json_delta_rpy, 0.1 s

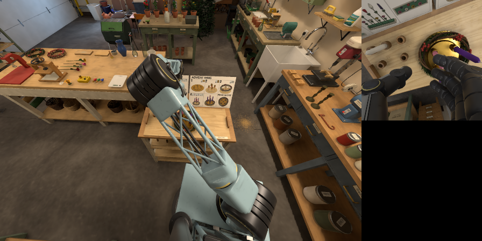R 687 417 249, 0 0 -100, -20 -98 0, 38, tips 0 -32 176, 30 30 178, 0 30 179, -30 30 178. Camera 9 220 964, 55 13 -83, 23 -97 0

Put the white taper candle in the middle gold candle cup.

{"arm": {"position": {"x": 5.7, "y": 22.0, "z": -9.3}, "rotation": {"roll": -0.1, "pitch": 0.1, "yaw": -2.1}, "grip": 0.26}}
